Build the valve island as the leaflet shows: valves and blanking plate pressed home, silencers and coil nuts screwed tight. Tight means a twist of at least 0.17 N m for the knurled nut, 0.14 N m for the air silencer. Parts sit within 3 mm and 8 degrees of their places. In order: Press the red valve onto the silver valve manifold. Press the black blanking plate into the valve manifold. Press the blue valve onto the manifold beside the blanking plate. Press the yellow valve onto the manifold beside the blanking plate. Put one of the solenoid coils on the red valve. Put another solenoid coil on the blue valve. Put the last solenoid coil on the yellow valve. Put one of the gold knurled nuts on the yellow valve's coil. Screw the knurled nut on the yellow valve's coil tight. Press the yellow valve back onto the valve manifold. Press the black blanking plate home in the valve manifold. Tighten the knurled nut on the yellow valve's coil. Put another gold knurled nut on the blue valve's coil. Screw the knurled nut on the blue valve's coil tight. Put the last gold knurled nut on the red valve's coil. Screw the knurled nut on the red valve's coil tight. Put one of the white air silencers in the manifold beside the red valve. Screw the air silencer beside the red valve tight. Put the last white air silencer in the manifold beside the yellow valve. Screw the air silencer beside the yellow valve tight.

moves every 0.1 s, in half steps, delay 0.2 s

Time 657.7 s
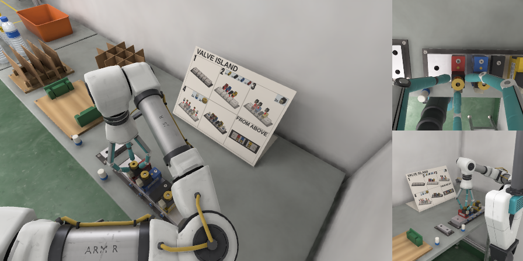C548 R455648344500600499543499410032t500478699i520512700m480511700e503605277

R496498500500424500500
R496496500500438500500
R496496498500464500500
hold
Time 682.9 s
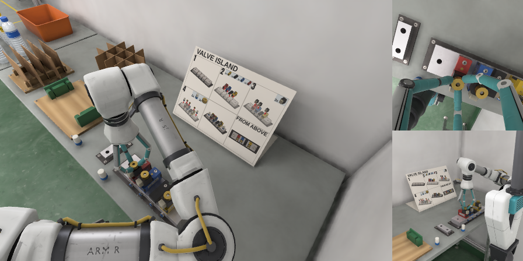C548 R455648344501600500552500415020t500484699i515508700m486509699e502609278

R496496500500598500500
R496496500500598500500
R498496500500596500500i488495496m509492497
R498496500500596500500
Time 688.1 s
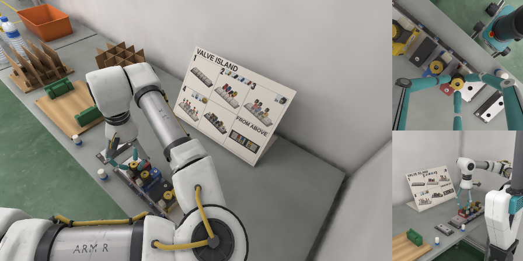C548 R454648343499600500415499553026t500481699i517510700m484509700e504591272

Rt500501500i495497500m505497500
Rt500502499i496498498m503498498
Rt500506497i491495496m508495496
Rt500509497i488494495m511494495
hold
Ri489494496
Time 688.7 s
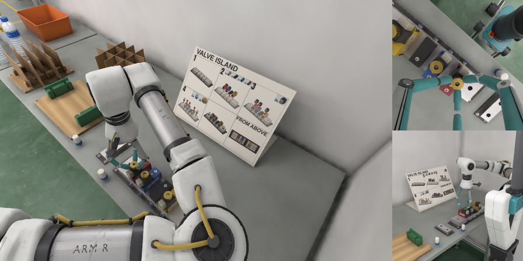C548 R454648343499600500415499553020t500483699i514508700m486508699e504591272

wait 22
Rt500505499i493496498m507496498
Rt500501500i498499500m502499500
Rt500499500i501500500m499500500
Rt500499500i501501500m499501500
Rt500498500i502501500m498501500
Rt500498500i502501500m498501500
Rt500497500m498501500
Ri502502500m498501500
Rm498501500
hold
Ri501500499
hold
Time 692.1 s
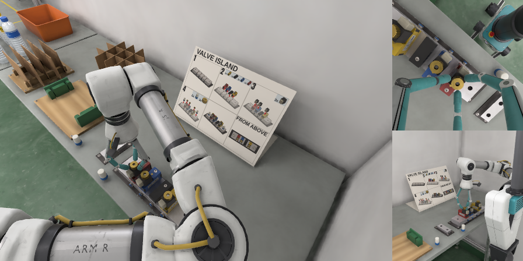C548 R454648343499600500415499553031t500478699i519511700m481511700e504591272

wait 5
R496498500500492500500
R496498500500470500500
R498498500500446500500
R498498500500430500500
R498498500500426500500
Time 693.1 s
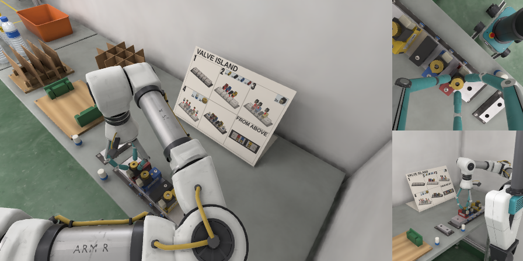C548 R454648343499600500410499544031t500478699i519511699m481511700e504591272

R496498500500424500500
R496498500500424500500
R496498498500424500500
R496498498500426500500
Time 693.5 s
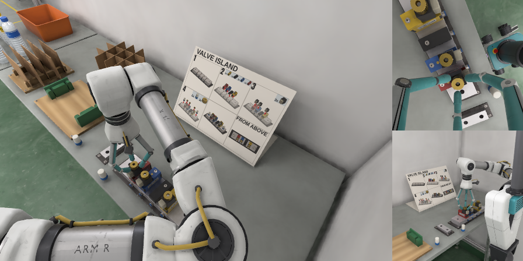C548 R454648343499600500400499500031t500478699i519511699m481511700e504592273

R496498498500426500500
R498498500500424500500
R498498500500424500500
R498498500500424500500
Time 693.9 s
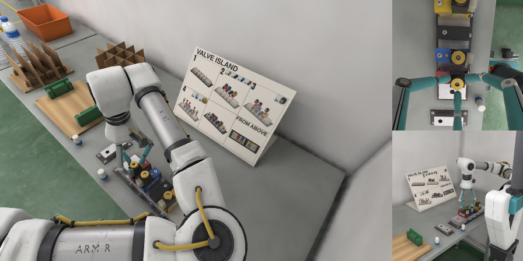C548 R454648343499600499411499455031t500478699i519511699m481511700e504593273

R496498500500426500500
R496498500500426500500
R496498502502426500500
R496498502502424500500
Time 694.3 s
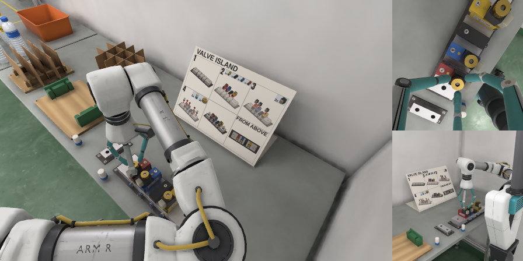C548 R455648343499600499440498420031t500478699i519511699m481511700e504595274

R496496500502424500500
R498496500500424500500
R498498500500426500500
R498498500500426500500
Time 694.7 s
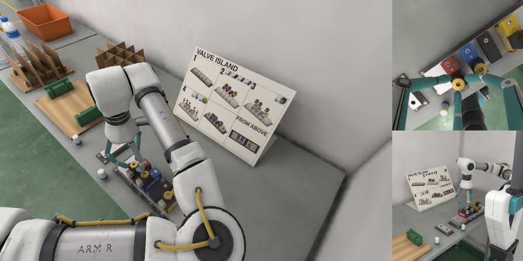C548 R455648344500600499483499401031t500478699i519511699m481511700e504595274

R498498500500426498500
R498498498500424498500
R496498498500424500500
R496498498500424500500
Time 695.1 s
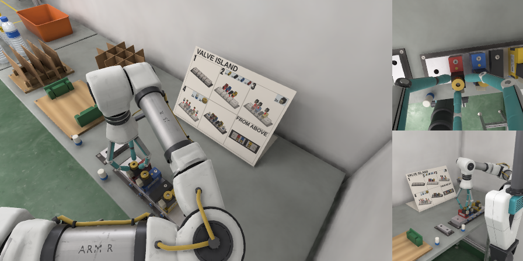C548 R455648344500600499529499404031t500478699i519511699m481511700e504596274

R498498500500426500500
R498498500500426500500
R496498500500432500500
R496498498500456500500
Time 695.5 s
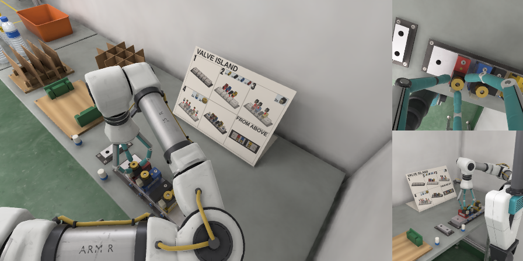C548 R455648344501600499569499427031t500478699i519511699m481511700e504597274

R496498498500480500500
hold
R496498500
R496498500500500500500
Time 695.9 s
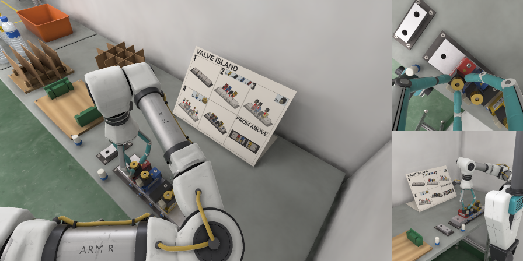C548 R455648344501600499585499447031t500478699i519511699m481511700e504598274

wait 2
Rt500503500i497499500m504498500
Rt500504500i496498500m505497500
Rt500504500
Rt500504500i496498500m505497500
Rt500504500i496498500m501500499
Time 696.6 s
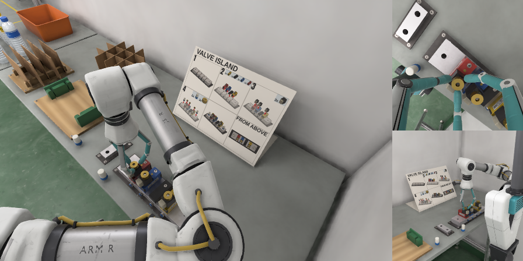C548 R454648344501600499585499447024t500482699i516510699m485509700e504598274

Rt500501500i500499500m502499499
Rt500504498i495497498m507496497
Rt500505498i493496497m510494497
hold
hold
Rm508495497
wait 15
R496496500500504500500
R496496500500516500500
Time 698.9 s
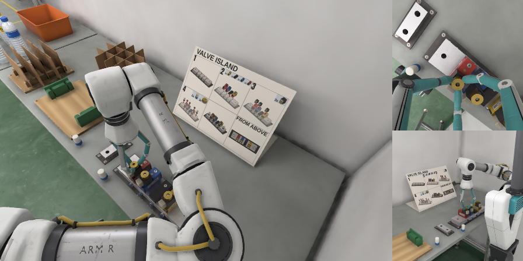C548 R454648344501600499585499447020t500484699i515509699m486508700e504598274

R496498502500528500500
R496498502500534500500
R496498500500536500500
R498496500500538498500t500506499i492496498m509493497
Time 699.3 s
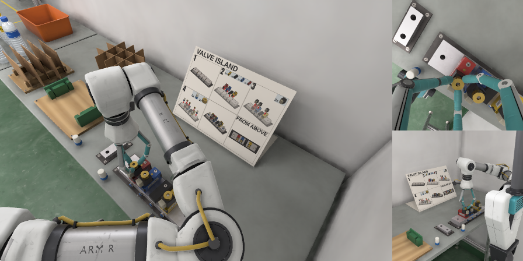C548 R454648344500600499577499436020t500484699i515508699m486509700e504598274

R498496500500538498500t500505499
R496498500500538500500i493497498m508494497
R496498500500538500500
R498498500500538500500
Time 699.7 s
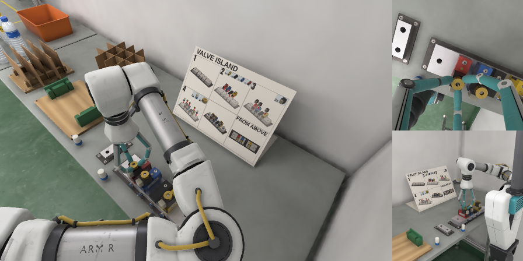C548 R455648344501600499560499420020t500484699i515508699m486509700e504598275

R496498500500538500500
R496498500500538500500
R496498500500536500500
R498498500500536498500
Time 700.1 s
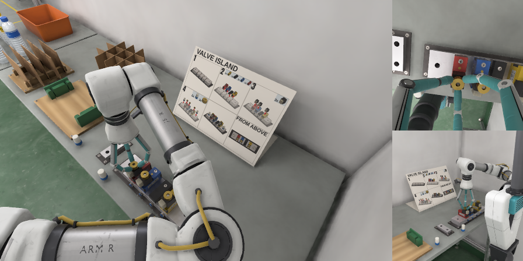C548 R455648344500600499540499408020t500484699i515509699m486509700e504598274

R496496500500536498500
R496496500500538500500
R496498500500538500500
R498498500500538500500
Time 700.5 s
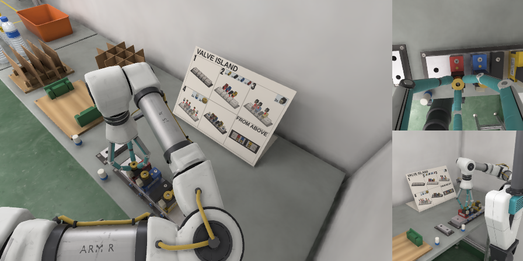C548 R455648344500600499518499402020t500484699i515509699m486509700e504598275

R498498500500534500500
R496498500500522500500
hold
hold
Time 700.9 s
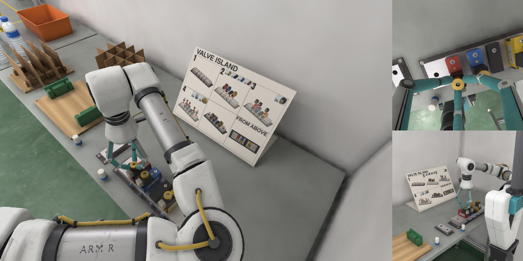C548 R455648344500600499498499400020t500484699i515509699m486509700e504598274

hold
R498496500500510500500
R498496500500538500500
R498498502500566498500
R496498502500584498500
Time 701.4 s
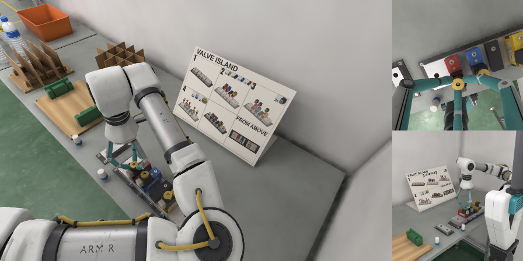C548 R455648344500600499493499400020t500484699i515508699m486509699e504598274

R496498502500588498500t500505498i492498497m507494497
R496496500500590500500
R498496500500590500500
R498496500500590500500
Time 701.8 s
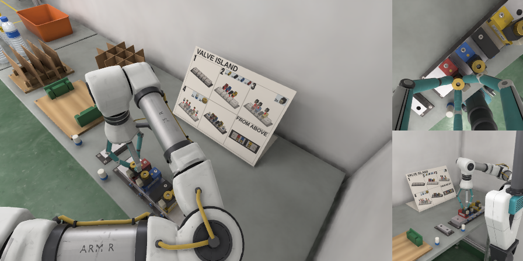C548 R455648344500600499447499415020t500484699i515509699m486509699e504598275

R496498500500590500500
R496498500500592500500
R496496500500592500500
R498496500500590498500
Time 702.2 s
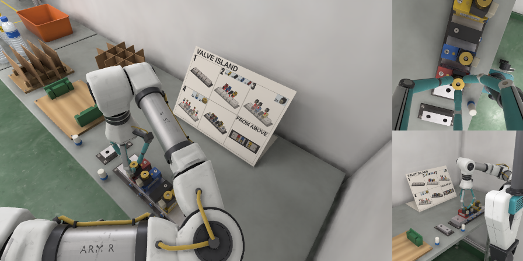C548 R455648343499600499410499457020t500484699i515509699m486509699e504598274

R498496500500590498500
R498496500500590500500
R498496500500590500500
R498496500500582500500
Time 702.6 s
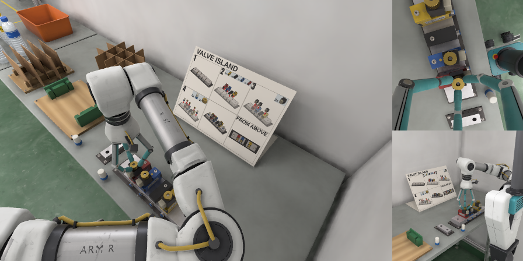C548 R454648343500600500401500511020t500484699i515509699m486508699e504597274

R496496500500554500500
hold
hold
hold
